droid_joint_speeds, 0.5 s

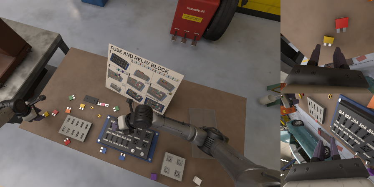R joints 17 17 -56 118 45 -71 65, 314 80 1023, 0 71 -71, -1 -71 -71, 19. L joints 56 55 -95 57 91 -52 -61, 495 543 885, 0 0 -100, -89 -45 0, 39. Torso joints 538. Base. Head -11 69. Camera 215 -11 1661, 36 -7 -93, -20 -98 0

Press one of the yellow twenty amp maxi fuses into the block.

[0.00, 0.00, 0.00, 0.00, 0.00, 0.00, 0.00, 0.80, -0.11, -0.13, 0.05, -0.23, 0.06, 0.06, -0.12, 0.59, 0.000, 0.000, 0.000, 0.000, 0.00, 0.00]
